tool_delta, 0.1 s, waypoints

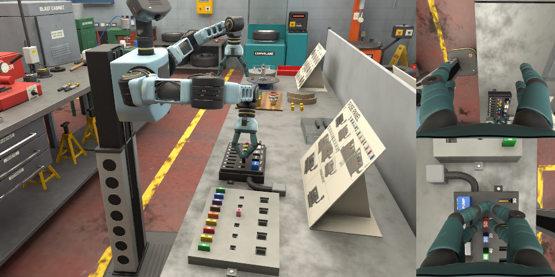R 123 531 1057, -9 90 -42, -98 -1 19, 0, tips 19 -2 129, 19 6 132, -19 11 130, -19 -10 130. L 116 345 1554, 0 100 0, 98 0 -19, 112, tips 19 66 131, 19 -66 131, -19 -66 131, -19 66 131. Base. Camera 1473, 0 40 92, 100 1 0

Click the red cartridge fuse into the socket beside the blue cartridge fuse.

R499501502t500525482i500459465m500462471r500538470 L500500500500500501500 B500500500
